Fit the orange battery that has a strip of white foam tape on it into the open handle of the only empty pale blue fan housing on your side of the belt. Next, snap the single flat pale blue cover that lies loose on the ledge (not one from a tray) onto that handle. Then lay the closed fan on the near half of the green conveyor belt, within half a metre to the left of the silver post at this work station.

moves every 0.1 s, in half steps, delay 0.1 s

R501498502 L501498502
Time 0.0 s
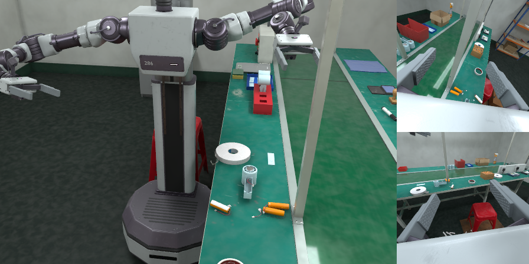C529 R377625532589507454457473414104e327617633 L579593515511529405401496487104e600567639

L497508504502504499500
L493526504503512498497
L484550504506522494500
L480570505509530492500
L473584506511536491500
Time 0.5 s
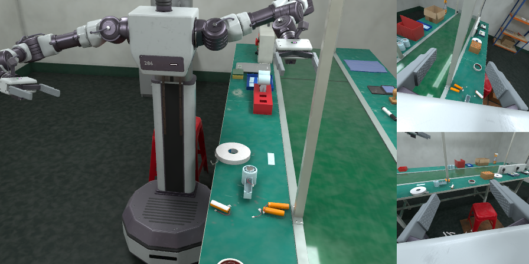C529 R377625532589507454457473414104e327617633 L577600515503532405400499496101e601570640

L472588507514540492496
L470588508513540490500
L471586509513540490500
L470586512513540490500
L473584513514540492496
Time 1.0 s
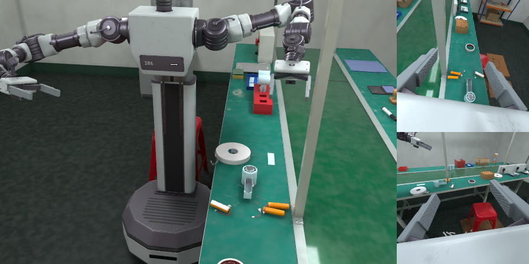C529 R377625532589507454457473414104e327617633 L570620516476542413404505528097e603576639

L474584515514538492500
L474584515515540489500
L474584515515540489500
L475584512513540490496
L476586514514538492500
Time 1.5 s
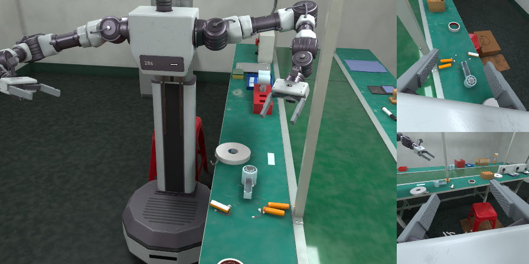C529 R377625532589507454457473414104e327617633 L564641519454554430419507558091e605580631

L476586514513538490500
L477586515515540489500
L477586515513540490496
L477586515513538490500
L477590515513538490500
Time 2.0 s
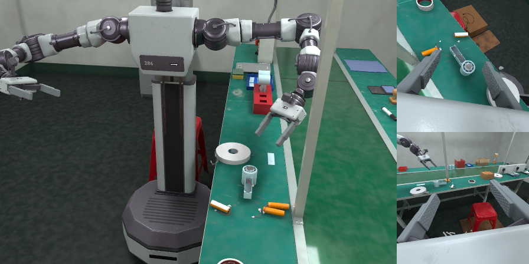C529 R377625532589507454457473414104e327617633 L558662522439565454443505582085e606589616

L477590513513536490500
L476590511511530491500
L479578507508520493500
L483558503505510497503
L489534501502502499503
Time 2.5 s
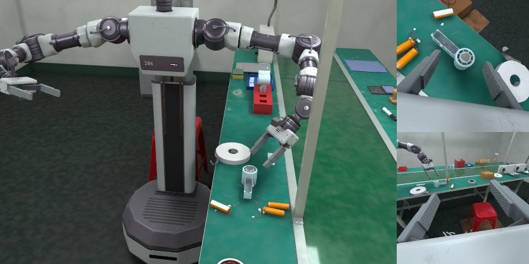C529 R377625531589507454457473414104e327617633 L553682524435571475464500593085e603605602

L494514501500500500497
hold
hold
hold
hold
hold
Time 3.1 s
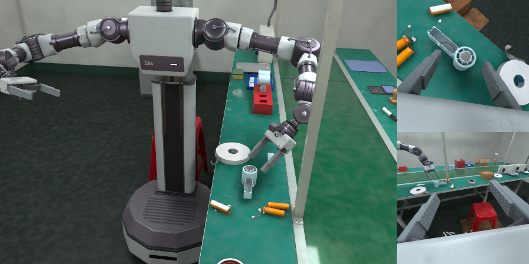C529 R377625532589507454457473414104e327617633 L552685524434572476465500594083e603608600

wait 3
L500498504
hold
hold
L501498502
hold
L498500501499500498497
L489510501
L480522502500500500494
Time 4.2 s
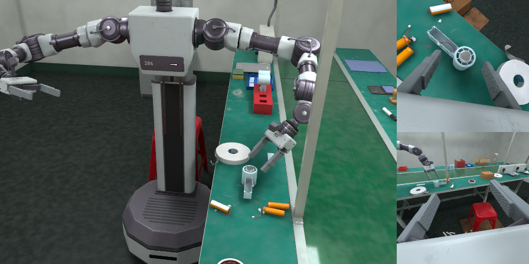C529 R377625532589507454457473414104e327617633 L552685524435572476465500594082e603608600

L473532501500500500500
L470536501500498500497
L474528499
L480520497
L490508499
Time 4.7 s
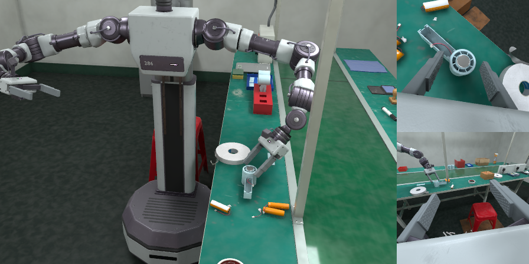C529 R377625532589507454457473414104e327617633 L546692523435572475464500593073e601612598

L496504500
hold
L499498503500500500460
L501498502500500500460
L501498502500500500460
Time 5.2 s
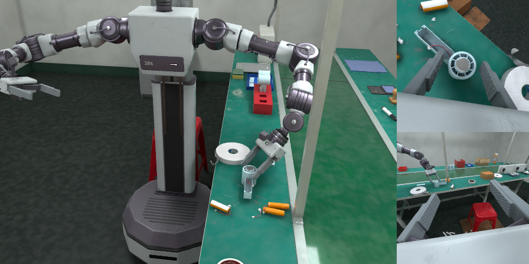C529 R377625532589507454457473414104e327617633 L545693523435572475464500593066e601613597

L501498502500500500465
hold
hold
hold
hold
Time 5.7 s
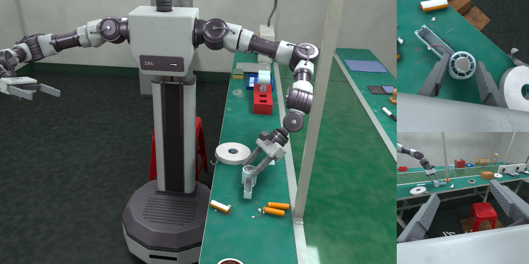C529 R377625532589507454457473414104e327617633 L545693523435572475464500593051e601613597

hold
hold
L500488500498492501500
L501478497499484498500
L503468494499472498500
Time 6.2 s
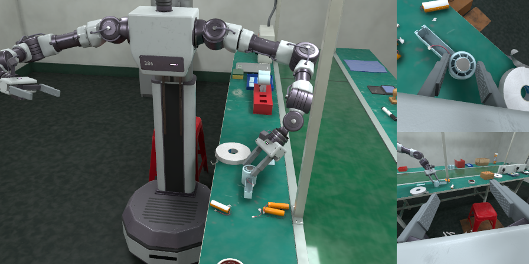C529 R377625531589507454457473414104e327617633 L545692523436572473461500592050e601612598

L503464489500464500500
L502466487498460501500
L500470484498458501500
L499478482498458501500
L500482479498456501500
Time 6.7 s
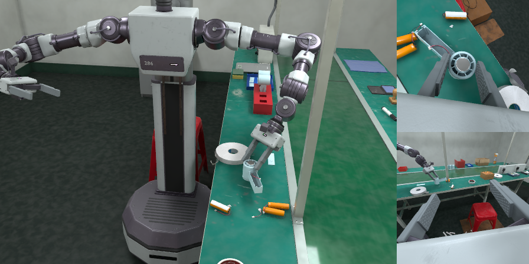C529 R377625532589507454457473414104e327617633 L545685520447572455436501576050e604605604

L503488480500456500500
L504492482500458500500
L502494483498458501500
L500494484498458501500
L500496484500456500500
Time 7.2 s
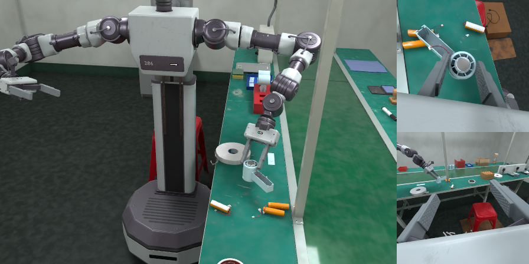C529 R377625532589507454457473414104e327617633 L546683515466572439413500549051e604605604

L502496483500456500500
L503498485500456500500
L504496486500458500500e485530465
L504498486500458500500
L505498488500456500500
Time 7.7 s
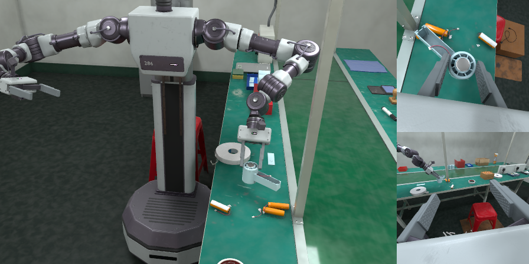C529 R377625532589507454457473414104e327617633 L546683511489572431401500516051e602611600

L504500491500456500500
L504498491500456500500
L503500489502458499500
L503500489502458499500e435534397
L504500491501466497500e439512404
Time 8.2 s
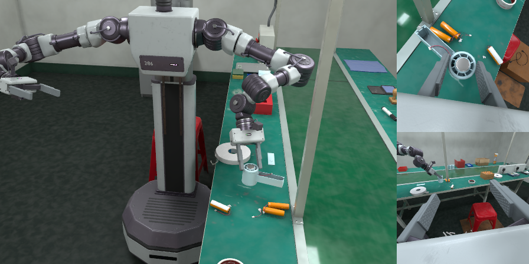C529 R377625532589507454457473414104e327617633 L547683508513572432402499481051e595620586

L501500493499474498500e448482417
L503502496502480499500e457448423
L502500499502482499500e459426422
L506500499502480499500e449412421
L505500497502476499500e430406416
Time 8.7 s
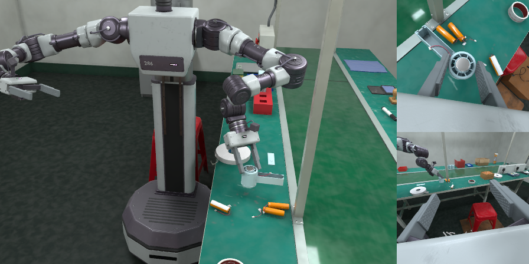C529 R377625532589507454457473414104e327617633 L546683506526572435407499462051e583614567

L507500496502470499500e409402411
L507498496502464499500e395416415
R500498504 L508498498502460499500e391432428
L505498497500456500500e391450440
L503498498500456500500e397458452
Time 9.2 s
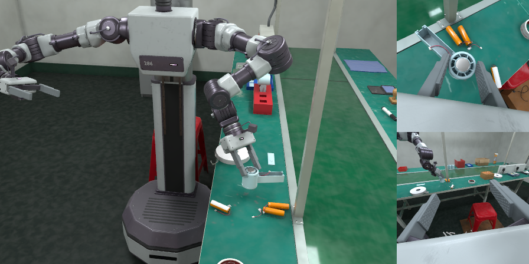C529 R377625532589507454457473414104e327617633 L548683504542572444421500439051e563594548

L501500497500456500500e402470461
L499502498503456501500e409476469
L497502499503456501500e417484475
R504498503 L496502497501456502500e425492480
L498502497500458500500e429498485
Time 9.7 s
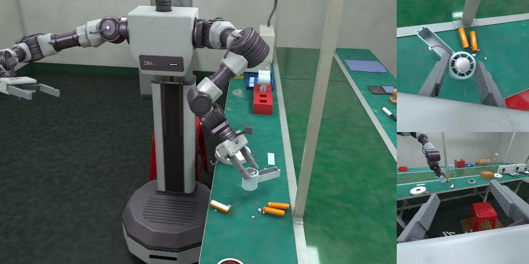C529 R377625532589507454457473414104e327616633 L548683503559572463447500415051e541586540

L497504495500458500500
L498510497500458500500
L498520501500456500500
L500528504500458500500
L501534506498464501500
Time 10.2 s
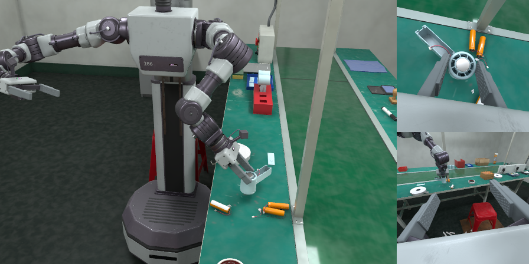C529 R377625532589507454457473414104e327617633 L547686502569571486481500402051e528589537

L501536506498474501500
R503498505 L503532505498484501500
L502524503500492500524
hold
hold
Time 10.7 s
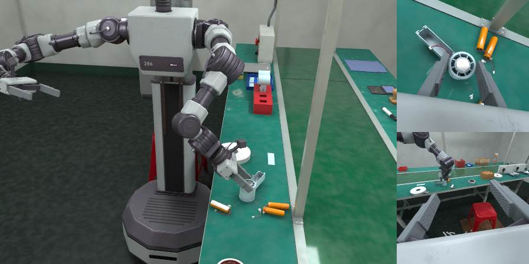C529 R377625532589507454457473414104e327617633 L547693503570572498498499400054e523599536

hold
hold
hold
hold
hold
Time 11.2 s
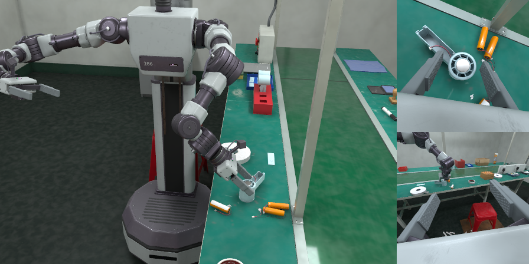C529 R377625532589507454457473414104e327617633 L547693503570572498497500400075e522600536

hold
hold
L504500503
hold
hold
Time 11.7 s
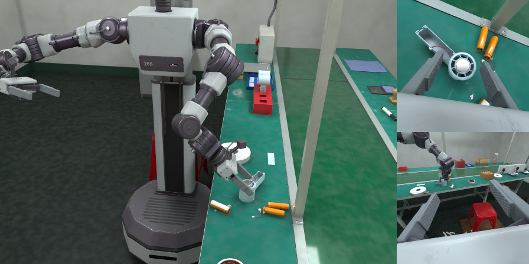C529 R377625532589507454457473414104e327617633 L547693503570572498497500400075e522600536

hold
L495478503
L485456502500500500495
L465438495499510498500
L447440488497522495487e444440502
L435456482498532492500e424452504
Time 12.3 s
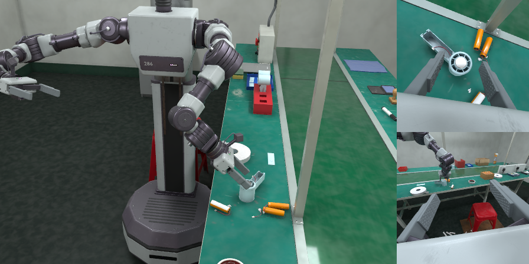C529 R377625532589507454457473414104e327617633 L541684501570571493491499400064e518591536

L433478478497538490491e421472506
L432494474497540490500
L433500471496542489490
L435506470496540489500
L437516469497540490493
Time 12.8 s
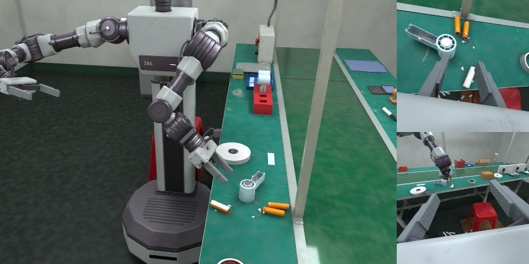C529 R377625532589507454457473414104e327617633 L526681496571565471463499407047e505587537

L451538470498534492500
L470560475499524494500
L488564484498514497500
L500550491
L506526499
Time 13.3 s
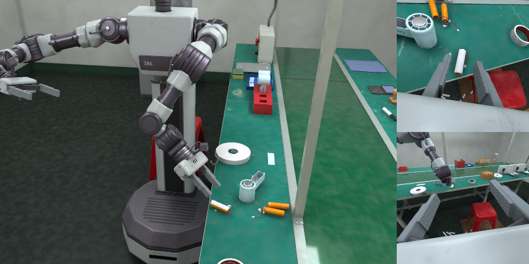C529 R377625532589507454457473414104e327617633 L517692490566560456444500417044e497598538

hold
hold
L501498502
hold
L503504501500500500497
L505516502
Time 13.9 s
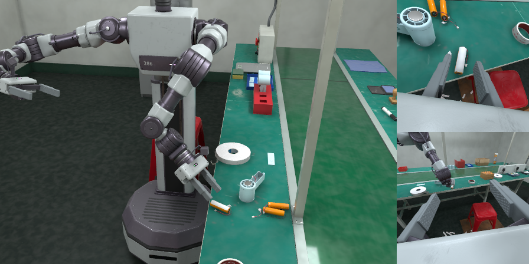C529 R377625532589507454457473414104e327617633 L518695489566560455444500417044e497602538

L509528500500502500493
L512536500
L513536499
L510530501
L507520501
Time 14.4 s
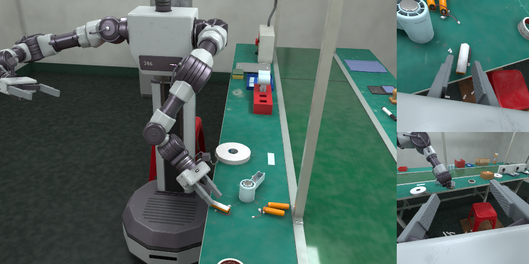C529 R377625532589507454457473414104e327617633 L519701489566560455443500418036e498608538

hold
L503502501500502500503
L503498501500502500503
L503498501500500500464
hold
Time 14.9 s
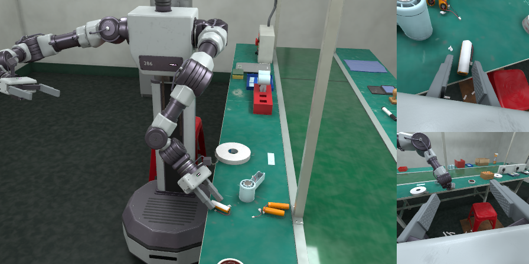C529 R377625532589507454457473414104e327617633 L520704489565560454443500418039e499610538

hold
L502498503
hold
hold
hold
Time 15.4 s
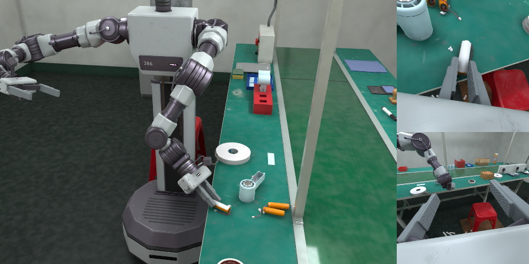C529 R377625532589507454457473414104e327617633 L520704489566560454443500418018e499610538

hold
hold
hold
L500476500500506500500
L498450501500512500500
L502418499500522500500
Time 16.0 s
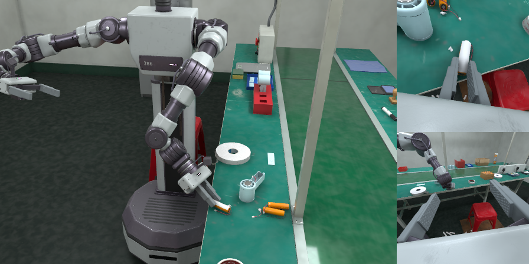C529 R377625532589507454457473414104e327617633 L520701489565560453441500419018e500606538

L505404502501528502500
L517412506501536502500
L527436515503538501500
L537464525502542499500e583450501
L539478529502542499500e599472504
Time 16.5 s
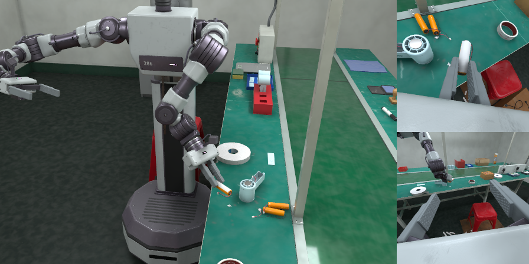C529 R377625532589506454457473414104e327617633 L522684490552561440424500435018e512588536

L543492536503542501500e618488510
L544498537501542502500e637498519
L540502539501540502500e648504531
L536502535501538502500e666504551
L529504532501534502500e679508574
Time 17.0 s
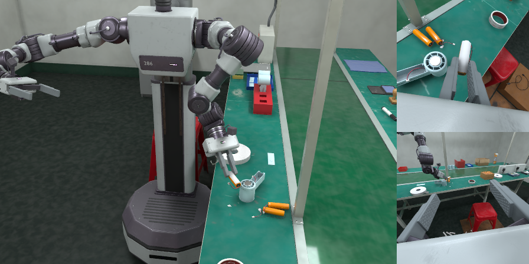C529 R377625532589507454457473414104e327617633 L531682497529562427407501464018e540584539

L525500527501528502500e678520593
L521500525501526502500e670536611
L520496523501526502500e652548619
L525498525501530502500e637556634
L531494526499534503500e618554640
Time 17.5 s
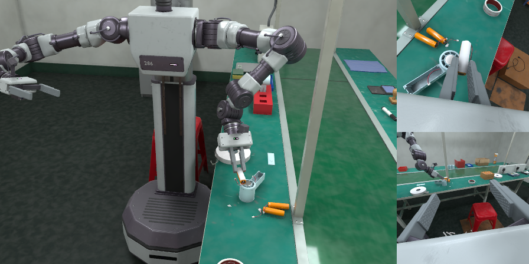C529 R377625532589507454457473414104e327617633 L538683504512564424401502486018e579589560

L536494531497540502500e599548644
L537492534497544502500e577538645
L538492538498544501500e561530640
L539494540499544503500e545526633
L541498544501544502500e531522620
